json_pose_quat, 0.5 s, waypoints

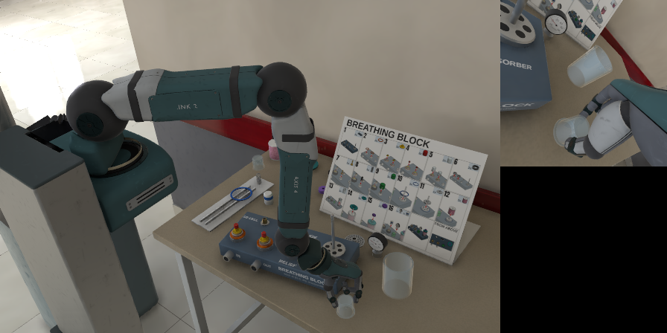R 351 -348 49, -10 -14 -99, 79 -62 0, 22, tips 15 19 124, 15 68 125, 6 44 66. Base. Camera -354 -816 996, 58 61 -54, 66 -74 -12
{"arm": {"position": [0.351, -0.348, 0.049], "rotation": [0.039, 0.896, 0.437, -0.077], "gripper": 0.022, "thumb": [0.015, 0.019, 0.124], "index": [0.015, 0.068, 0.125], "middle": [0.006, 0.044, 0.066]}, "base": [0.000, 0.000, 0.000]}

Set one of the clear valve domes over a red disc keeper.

{"arm": {"position": [0.355, -0.316, 0.107], "rotation": [0.040, 0.883, 0.461, -0.077], "gripper": 0.007, "thumb": [0.016, 0.027, 0.123], "index": [0.016, 0.061, 0.124], "middle": [0.006, 0.045, 0.064]}}
